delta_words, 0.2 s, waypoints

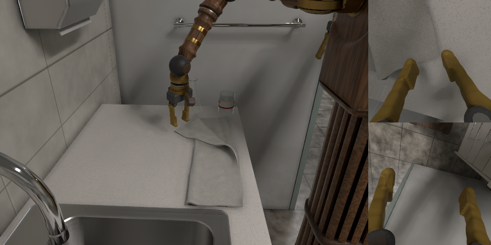R 559 281 1043, 0 100 -1, -100 0 6, 100. L -20 485 927, -2 100 8, -74 4 -67, 38. Camera 538, 0 47 88, 100 1 0

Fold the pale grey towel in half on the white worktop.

R away 1 L right 2 down 29 near 5
